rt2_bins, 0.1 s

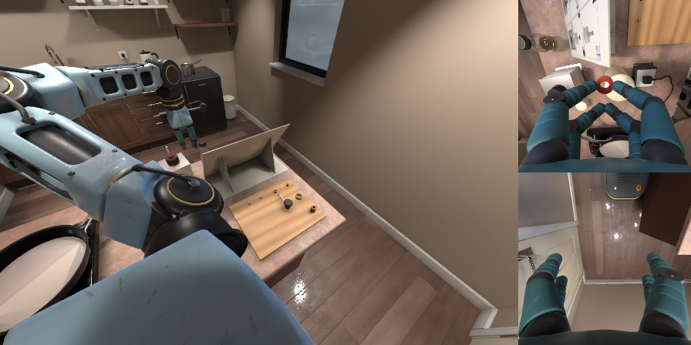R 485 -240 1285, 0 0 -100, 0 100 0, 112, tips 19 -66 131, 19 66 131, -19 66 131, -19 -66 131. L 151 623 1226, 1 -2 -100, -5 -100 2, 19, tips 19 18 131, 19 -17 131, -19 -5 130, -19 7 130. Base. Head 58 45. Camera 95 70 1582, 38 60 -71, 85 -53 0

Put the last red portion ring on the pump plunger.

0 128 128 128 128 128 128 0 128 128 128 128 128 128 128 128 128 128 128 128 121 140 126 128 128 128 245 128 128 128 128 128 128 128 128 128 128 128 128 128 128 128 128 128
